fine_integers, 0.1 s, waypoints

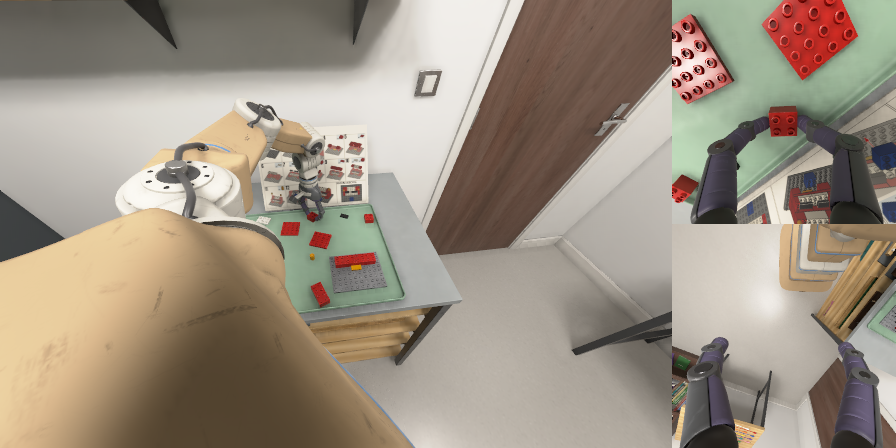R 282 -200 420, 0 0 -100, 0 100 0, 126, tips 0 -74 146, 0 74 147. L 313 640 24, 0 0 -100, -35 94 0, 29, tips 0 22 146, 0 -23 146. Base. Head 58 46. Camera 60 71 613, 37 59 -72, 84 -54 0
28242,-19976,41965,-6,-31389,11,12610,0,-7439,14612,0,7363,14674,31331,64009,2365,5634,-30894,40,2912,0,2232,14599,0,-2340,14639,0,0,0,10062,8000

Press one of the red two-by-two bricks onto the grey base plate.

28220,-20026,41958,-6,-31398,-6,12610,0,-7436,14613,0,7360,14675,31355,63910,2268,5737,-30900,-68,1281,0,1845,14594,0,-2019,14637,-2,1,2,10056,7998
